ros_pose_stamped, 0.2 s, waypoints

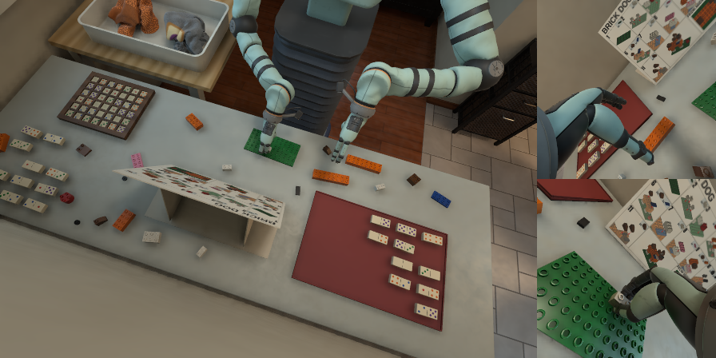R 442 -42 765, 2 -2 -100, 100 -7 2, 10, tips 14 27 104, 17 49 105, 4 49 105. L 434 180 919, 0 0 -100, -100 0 0, 81, tips 13 10 103, 18 -89 104, 3 -90 105. Base. Camera 900 81 1597, -38 -8 -92, -35 93 6
right_pose: {position: {x: 0.4420, y: -0.0417, z: 0.7647}, orientation: {x: 0.730, y: 0.683, z: 0.001, w: 0.014}}
right_gripper: {position: 0.0098}
right_thumb: {thumb_x: 0.0138, thumb_y: 0.0266, thumb_z: 0.1041}
right_index: {index_x: 0.0175, index_y: 0.0492, index_z: 0.1049}
right_middle: {middle_x: 0.0041, middle_y: 0.0488, middle_z: 0.1045}
left_pose: {position: {x: 0.4344, y: 0.1802, z: 0.9187}, orientation: {x: 0.707, y: -0.707, z: 0.000, w: 0.001}}
left_gripper: {position: 0.0806}
left_thumb: {thumb_x: 0.0127, thumb_y: 0.0103, thumb_z: 0.1033}
left_index: {index_x: 0.0178, index_y: -0.0890, index_z: 0.1043}
left_middle: {middle_x: 0.0034, middle_y: -0.0895, middle_z: 0.1052}
base: {forward: 0.0000, left: 0.0000, turn_left: 0.000}

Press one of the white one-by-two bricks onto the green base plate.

right_pose: {position: {x: 0.4412, y: -0.0424, z: 0.7604}, orientation: {x: 0.730, y: 0.683, z: 0.000, w: 0.013}}
right_gripper: {position: 0.0000}
right_thumb: {thumb_x: 0.0159, thumb_y: 0.0449, thumb_z: 0.0972}
right_index: {index_x: 0.0168, index_y: 0.0369, index_z: 0.1000}
right_middle: {middle_x: 0.0041, middle_y: 0.0438, middle_z: 0.1027}
left_pose: {position: {x: 0.4348, y: 0.1800, z: 0.9186}, orientation: {x: 0.707, y: -0.707, z: -0.001, w: 0.001}}
base: {forward: 0.0000, left: -0.0001, turn_left: 0.000}
